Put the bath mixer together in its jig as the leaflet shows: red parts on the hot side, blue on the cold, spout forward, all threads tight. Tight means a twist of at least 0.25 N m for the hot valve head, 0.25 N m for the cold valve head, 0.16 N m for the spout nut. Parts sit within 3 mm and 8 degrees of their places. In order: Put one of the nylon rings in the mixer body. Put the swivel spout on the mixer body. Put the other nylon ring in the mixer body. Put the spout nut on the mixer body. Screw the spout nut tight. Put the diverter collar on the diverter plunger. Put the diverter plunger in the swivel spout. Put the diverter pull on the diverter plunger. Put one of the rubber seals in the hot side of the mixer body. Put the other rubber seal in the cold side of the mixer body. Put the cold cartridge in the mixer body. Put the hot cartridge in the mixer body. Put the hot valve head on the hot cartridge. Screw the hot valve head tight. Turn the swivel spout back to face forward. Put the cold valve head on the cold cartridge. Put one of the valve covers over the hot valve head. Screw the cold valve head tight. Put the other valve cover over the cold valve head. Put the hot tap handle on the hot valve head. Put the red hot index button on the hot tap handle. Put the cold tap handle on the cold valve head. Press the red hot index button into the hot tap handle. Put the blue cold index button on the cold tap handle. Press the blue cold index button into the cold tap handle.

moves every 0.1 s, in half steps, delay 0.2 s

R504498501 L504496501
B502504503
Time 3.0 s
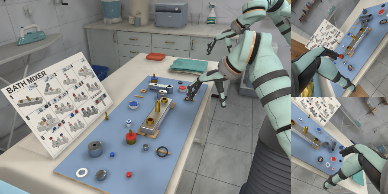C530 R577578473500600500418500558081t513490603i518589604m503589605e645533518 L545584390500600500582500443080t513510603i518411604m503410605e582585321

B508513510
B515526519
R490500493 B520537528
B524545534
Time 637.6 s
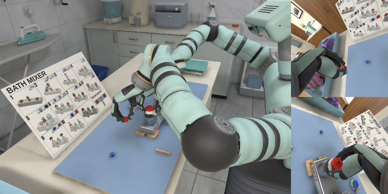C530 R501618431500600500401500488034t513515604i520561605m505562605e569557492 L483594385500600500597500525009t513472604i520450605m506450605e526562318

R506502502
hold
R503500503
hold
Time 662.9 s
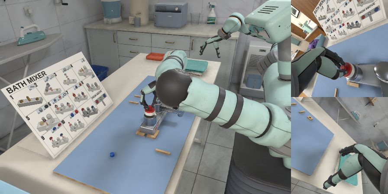C530 R585599536500600500418500557081t513490603i520589604m506590605e675580524 L501614433500600499596500529009t513473604i520451605m505450605e516561365

hold
L501498496
L499500496
L499502496
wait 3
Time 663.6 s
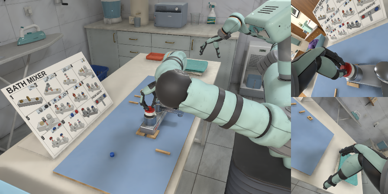C530 R585599536500600500418500557081t513490603i520589604m506590605e675580524 L501615433500600499596500529009t513473604i520451605m505450605e516561365

L501500496
hold
L501500496
L503502497
hold
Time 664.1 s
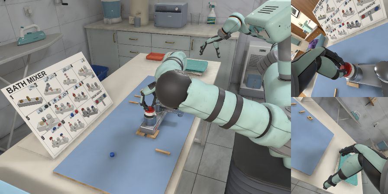C530 R585599536500600500418500557081t513490603i520589604m506590605e675580524 L501615432500600499596500529009t513473604i520451605m505451605e516561364

hold
Lt500496499i500502499m500502499
Lt500499500i500501500m500501500
Lt500501500i500499500m500499500
L501500496t500502500i500498500m500499500
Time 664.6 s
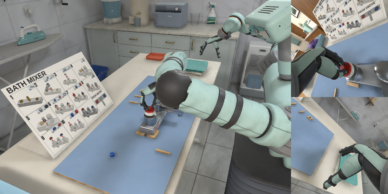C530 R585599536500600500418500557081t513490603i520589604m506590605e675580524 L501615432500600500596500529009t513473604i520451605m505450605e516561364

Lt500502500i500497500m500498500
Lt500503500i500497500m500497500
Lt500506500i500492500m500493500
Lt500508500i500491500
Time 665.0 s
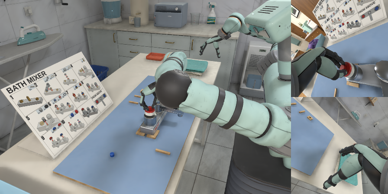C530 R585599536500600500418500557081t513490603i520589604m506590605e675580524 L501615432500600500596500529012t513474604i520449605m505449605e516561364

Lt500508501i500492501
Li500494501m500497501
Lt500499500i500499500m500497501
Li500502500m501496501
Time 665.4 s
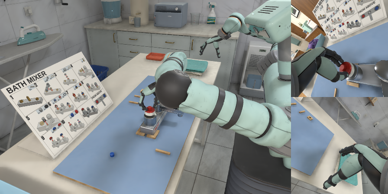C530 R585599536500600500418500557081t513490603i520589604m506590605e675580524 L501615432500600499596500529028t513482604i520440605m505444604e516561364

hold
Li500502500
hold
L501496498m500497502
L501492498
hold
Lm500501500
L503496497m500502499
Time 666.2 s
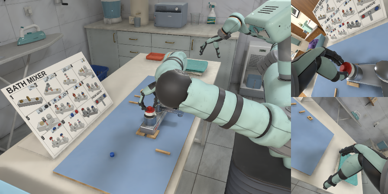C530 R585599536500600500418500557081t513490603i520589604m506590605e675580524 L501615432500600499596500529026t513480604i520442605m506440606e516561364

hold
hold
L501492498
L501486498
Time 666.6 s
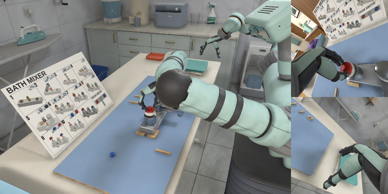C530 R585599536500600500418500557081t513490603i520589604m506590605e675580524 L501615432500600499596500529026t513480604i520442605m506441605e516561364

L501482498
L501482498
hold
hold
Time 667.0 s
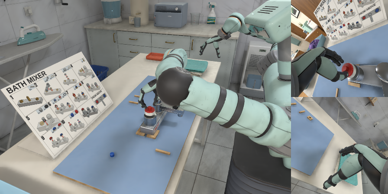C530 R585599536500600500418500557081t513490603i520589604m506590605e675580524 L501612432500600499596500529026t513480604i520442605m506441605e517559364

Lt500498500i500503500m500503500
Lt500496500i500505500m500505500
Li500505500m500505500
Lt500497501i500505500m500506500
Lt500497501i500505500m500506500
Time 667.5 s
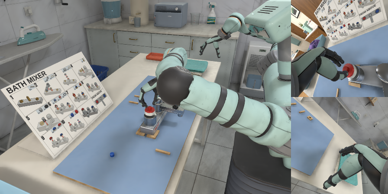C530 R585599536500600500418500557081t513490603i520589604m506590605e675580524 L501612432500600499596500529018t513477604i520446605m506446605e517559364

Lt500496500i500505500m500506500
Lt500494500i500505500m500506500
Lt499494500i500505500m500506500
Lt499495500i500506500m500506500
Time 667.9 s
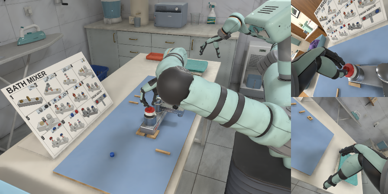C530 R585599536500600500418500557081t513490603i520589604m506590605e675580524 L501612432500600499596500529009t513474605i520451605m506452606e517559364

Lt500494500i500505500
Lt500494499
Li499504498m499502498
Lt501489496i498506498m499505497
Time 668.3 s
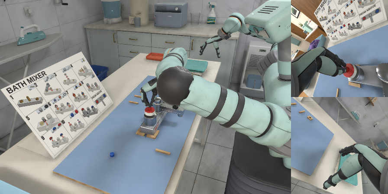C530 R585599536500600500418500557081t513490603i520589604m506590605e675580524 L501612432500600499596500529000t513467605i520457606m506458606e517559364

Lt502480491i497510496m499510494
Lt504474487i496512494m499512493
Li496512494m500511493
Lt503481489
Lt503485491m500504497
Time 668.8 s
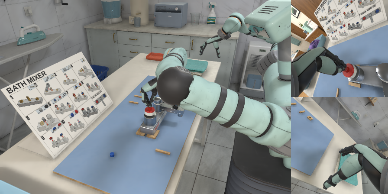C530 R585599536500600500418500557081t513490603i520589604m506590605e675580524 L501612432500600499596500529000t512459602i520460605m503463603e517559364

L504498495
L504498493
L505498491
L505498491
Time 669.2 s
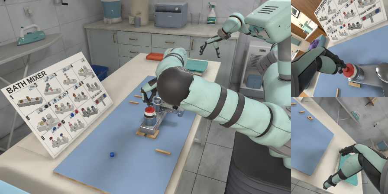C530 R585599536500600500418500557081t513490603i520589604m506590605e675580524 L501612432500600499596500529000t513455600i520461604m504467600e517559364

hold
L501498496
hold
hold
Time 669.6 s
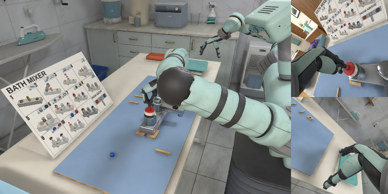C530 R585599536500600500418500557081t513490603i520589604m506590605e675580524 L502612431500600499596500529000t513455600i520461604m504467600e517559363

L501498496
L501500496
L501502496
hold
L501498498
L501498498
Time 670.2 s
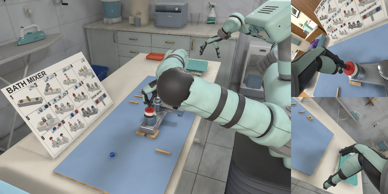C530 R585599536500600500418500557081t513490603i520589604m506590605e675580524 L502613431500600499596500529000t513455600i520461604m504467600e517559363

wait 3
L501500498
L501502498
L503502497
hold
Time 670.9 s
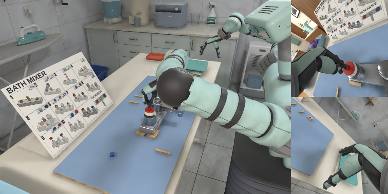C530 R585599536500600500418500557081t513490603i520589604m506590605e675580524 L502613431500600499596500529000t513454600i520461604m504467600e517559363

hold
L501504496
L501506496
hold
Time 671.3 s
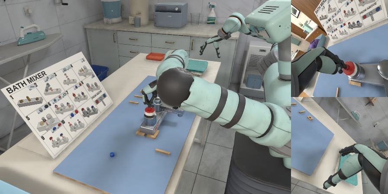C530 R585599536500600500418500557081t513490603i520589604m506590605e675580524 L502613431500600500596500529000t513454600i520461604m504467600e517559363

L502508499
hold
hold
L501508496
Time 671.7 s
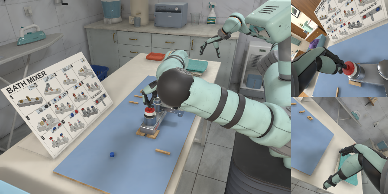C530 R585599536500600500418500557081t513490603i520589604m506590605e675580524 L502613431500600500596500529000t513454600i520462604m504467600e517559363

L501508498
hold
L501510498
hold
hold
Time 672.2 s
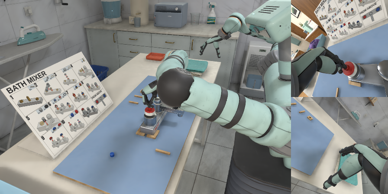C530 R585599536500600500418500557081t513490603i520589604m506590605e675580524 L502613431500600500596500529000t513454600i519462604m504467600e516560363

L501504498i497508496
L501498498
L502492499
L502488499t503487492m500503499
L501488498t502495496i499503498m500496501
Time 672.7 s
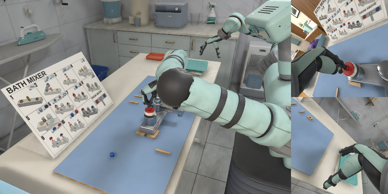C530 R585599536500600500418500557081t513490603i520589604m506590605e675580524 L502613431500600499596500529000t512454600i519462604m504467600e517559363

Lt501512502i502491501m501485504
L502496501t501523504i503482502m501481505
L501498502t500525505i501486501m501477506
L499498502i501489501m501479507
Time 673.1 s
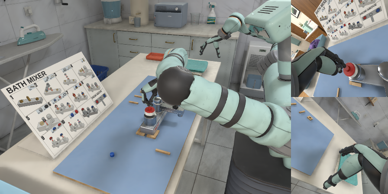C530 R585599536500600500418500557081t513490603i520589604m506590605e675580524 L502612432500600499596500529000t514457599i520455604m504463598e517558364

L499498502i499494500
hold
hold
L501502496
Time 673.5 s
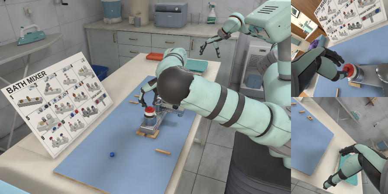C530 R585599536500600500418500557081t513490603i520589604m506590605e675580524 L501612433500600499596500529023t513479604i521443605m505443605e517559364

L501506496
L503506497
L503508497
L501508496
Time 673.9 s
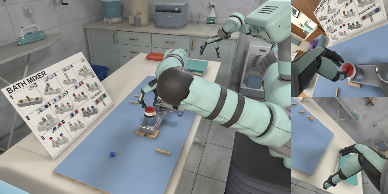C530 R585599536500600500418500557081t513490603i520589604m506590605e675580524 L501613432500600499596500529025t513480604i520442605m505442605e517559364

L501506498e494516505
hold
hold
hold
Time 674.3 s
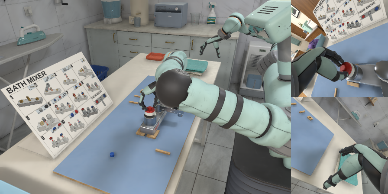C530 R585599536500600500418500557081t513490603i520589604m506590605e675581524 L501615432500600499596500529025t513480604i520442605m505442605e516561365

L503498497
Lt500497500i500503500m500503500
Lt500495500i500506500m500505500
Lt500495500m500505500
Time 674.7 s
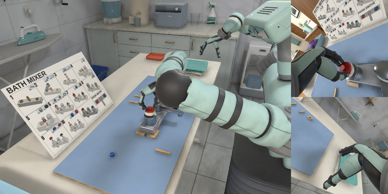C530 R585599536500600500418500557081t513490603i520589604m506590605e675581524 L502615432500600499596500529025t513480604i520442605m505442605e516561365

Lt500496500i500506500m500505500
Lt500496500i500506500m500505500
Lt500496500i500506500m500505500
Lt500496500i500504500m500501500
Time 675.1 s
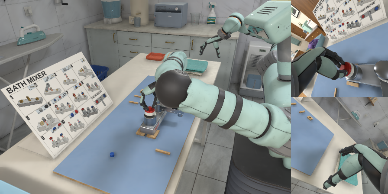C530 R585599536500600500418500557081t513490603i520589604m506590605e675581524 L501615433500600499596500529013t513474604i520449606m505448605e516561365

Lt500497499i499503499m500502499
Lt500494498i499504498m500503498
hold
Lt501493498i499506498m500505498
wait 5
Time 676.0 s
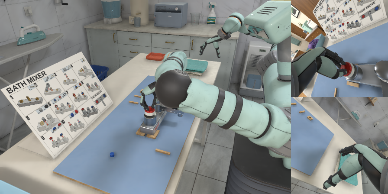C530 R585599536500600500418500557081t513490603i520589604m506590605e675581524 L501615432500600499596500529009t513473604i521451606m506451605e516561365

hold
hold
L501496498
hold
L501494498
hold
L503494497
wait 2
L501496498
hold
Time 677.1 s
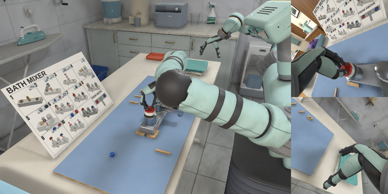C530 R585599536500600500418500557081t513490603i520589604m506590605e675581524 L501615432500600499596500529009t513473604i521452606m506451605e516561364

hold
L501494498
hold
L503494497
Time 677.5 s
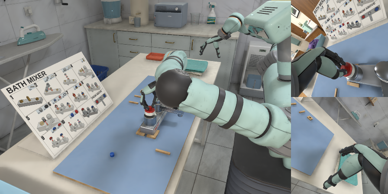C530 R585599536500600500418500557081t513490603i520589604m506590605e675581524 L501614433500600499596500529009t513473604i521452606m506451605e516561364

hold
hold
hold
L499492498
L499490498
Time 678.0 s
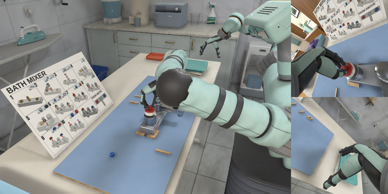C530 R585599536500600500418500557081t513490603i520589604m506590605e675581524 L502614432500600499596500529009t513473604i521452606m506451605e516560364

hold
L502498499
L502500499
L501502496
